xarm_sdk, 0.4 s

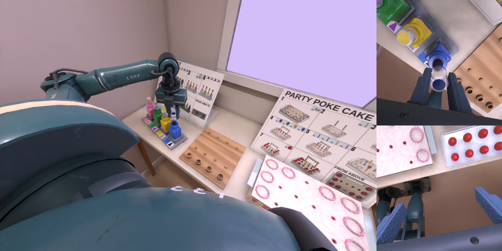R 300 -361 293, 0 0 -100, 0 -100 0, 110. L 377 352 171, 0 0 -100, 45 -90 0, 25. Base. Head 38 46. Camera 93 50 533, 55 43 -72, 62 -79 0
right.set_servo_cartesian([300.3, -360.9, 292.8, -180.0, 0.0, 0.0])
right.set_gripper_position(850)
left.set_servo_cartesian([377.0, 351.5, 171.2, 179.9, 0.1, 26.5])
left.set_gripper_position(195)
base.move(0.0, 0.0, 0.0)
head.move(38.0, 46.1)

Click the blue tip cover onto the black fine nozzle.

left.set_servo_cartesian([378.5, 354.8, 167.2, 179.9, 0.1, 26.5])
left.set_gripper_position(129)
base.move(0.0, -0.2, 0.0)
head.move(37.9, 46.1)
